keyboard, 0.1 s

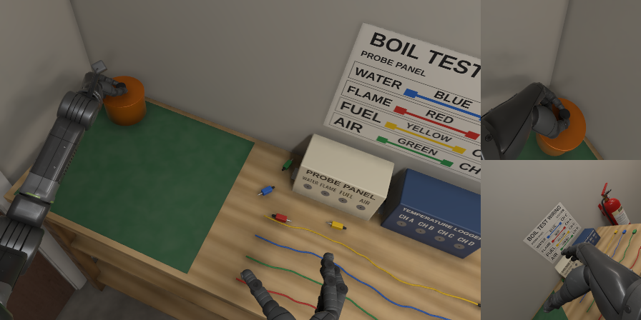R 107 528 180, -21 18 96, 98 3 21, 96, tips 15 -12 123, 21 106 124, 4 106 125, -13 107 122, -28 104 102. L -271 781 757, 53 63 56, 73 -1 -68, 9, tips 15 -29 124, 16 -62 125, 7 -45 63, -10 -43 56, -22 -41 51. Base. Camera 887, 6 82 56, 100 -7 0

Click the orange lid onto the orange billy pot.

L> a1 f1 x9
